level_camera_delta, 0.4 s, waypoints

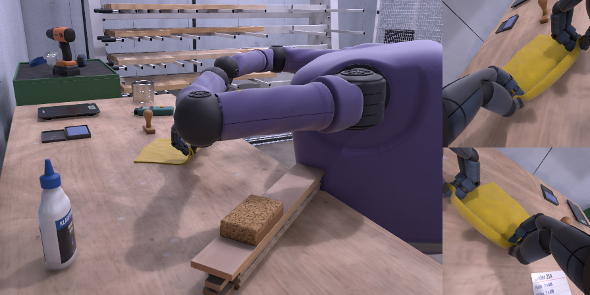R -60 351 1169, 13 99 -9, -99 13 3, 0, tips 18 33 105, 26 48 105, 7 48 105. L -81 351 1013, 15 99 5, 96 -13 -25, 0, tips 17 -33 104, 26 -49 105, 7 -49 105. Camera 389, 0 32 95, 100 0 0

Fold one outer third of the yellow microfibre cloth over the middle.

R493495500499500495500t502524489i500486492m500493497 L492494501499501495500t502478489i500515493m500506498
